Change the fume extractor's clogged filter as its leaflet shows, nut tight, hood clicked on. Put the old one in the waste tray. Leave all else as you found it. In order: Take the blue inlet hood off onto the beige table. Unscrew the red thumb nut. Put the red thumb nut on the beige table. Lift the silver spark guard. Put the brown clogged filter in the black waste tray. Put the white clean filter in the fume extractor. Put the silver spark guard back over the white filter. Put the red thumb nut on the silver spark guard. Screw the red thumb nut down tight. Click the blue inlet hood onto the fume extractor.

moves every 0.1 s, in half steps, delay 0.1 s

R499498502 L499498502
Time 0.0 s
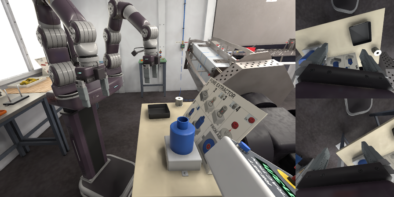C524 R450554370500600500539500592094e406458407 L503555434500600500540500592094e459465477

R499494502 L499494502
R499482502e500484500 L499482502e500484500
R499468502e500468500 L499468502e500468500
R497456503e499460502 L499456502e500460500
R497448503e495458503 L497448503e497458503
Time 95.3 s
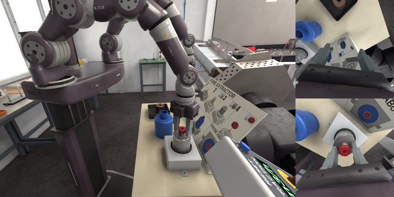C524 R532590366500600500581500441042e489478366 L552566444500600500573500568082e504458450

R497498500501398498500
R497498500500398500500
R498498499502398501500
R498498499502398501500
R496498499500398500500
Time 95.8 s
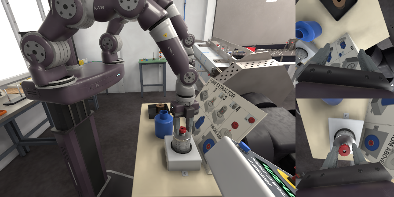C524 R533590365500600500590500544042e489478366 L552566444500600500573500568082e504458450

R496498499501398498500
R497498500503398500500
R497498500500398500500
R498500499500398500500
R498500499500398500500
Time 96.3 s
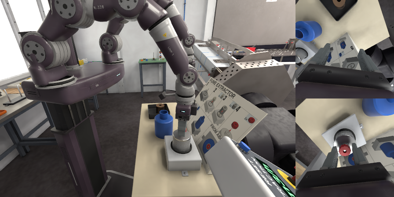C524 R532590365500600500522500598042e489478366 L552566444500600500573500568082e504458450

R498498499500398500500
R497498500500398500500
R497498500500398500500
R496498499500398500500
R496498499503398500500
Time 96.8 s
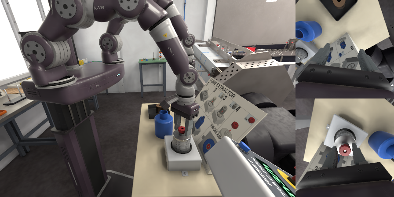C524 R533590365500600499424500565042e489478366 L552566444500600500573500568082e504458450

R497498500503398500500
R498498499500398500500
R498498499500398500500
R497498500501422498500
R497498500501464498500
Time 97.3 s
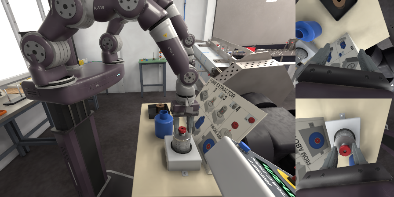C524 R533590366500600500402500479042e489478366 L552566444500600500573500568082e504458450

hold
hold
R498500499498500499460
R498500499498500499460
R497498500500500500466
